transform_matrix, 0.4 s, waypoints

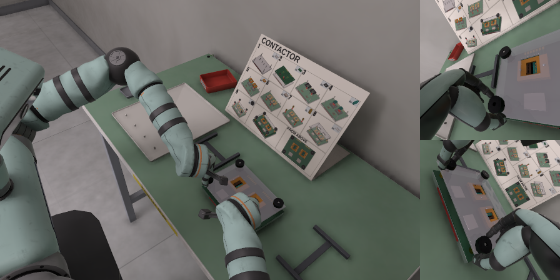R 512 -156 918, 0 0 -100, 86 51 0, 21, tips 13 16 104, 13 63 105, 5 36 62. L 503 14 921, 0 -1 -100, -71 -71 0, 19, tips 12 -17 104, 13 -62 106, 5 -37 61. Base. Camera 211 -488 1647, 36 61 -70, 86 -51 0
right matrix: -0.506 0.862 -0.003 0.512 0.862 0.506 0.004 -0.156 0.005 -0.001 -1.000 0.918; gripper: 0.021; thumb: 0.013 0.016 0.104; index: 0.013 0.063 0.105; middle: 0.005 0.036 0.062
left matrix: 0.707 -0.707 0.001 0.503 -0.707 -0.707 -0.007 0.014 0.006 0.004 -1.000 0.921; gripper: 0.019; thumb: 0.012 -0.017 0.104; index: 0.013 -0.062 0.106; middle: 0.005 -0.037 0.061
base: 0.000 0.000 0.000

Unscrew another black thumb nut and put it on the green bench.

right matrix: -0.506 0.862 -0.003 0.512 0.862 0.506 0.003 -0.156 0.004 -0.001 -1.000 0.918; middle: 0.005 0.037 0.062
left matrix: 0.587 -0.809 -0.001 0.504 -0.809 -0.587 -0.006 0.015 0.004 0.004 -1.000 0.921; gripper: 0.020; index: 0.013 -0.061 0.105; middle: 0.005 -0.037 0.062
